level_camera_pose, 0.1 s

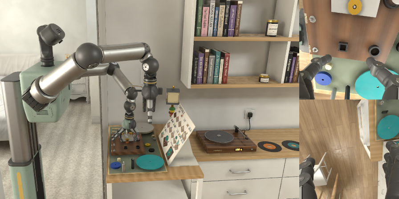R 9 501 1277, 0 100 0, -3 0 100, 126, tips 0 -75 145, 23 74 147, 0 74 147, -23 74 147. L -122 847 1703, -4 100 -1, 98 5 17, 64, tips 0 41 145, 23 -103 129, 0 -41 147, -23 -102 129. Base. Camera 954, 1 32 95, 100 -2 0
R502625569500600500497500600126t500500500i500500500m500500500r500500500 L470712676496600499598505517064t500500500i500500500m500500500r500500500 B500500500

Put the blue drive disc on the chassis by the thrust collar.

L464712662496600499600504498070t500503500m500498500
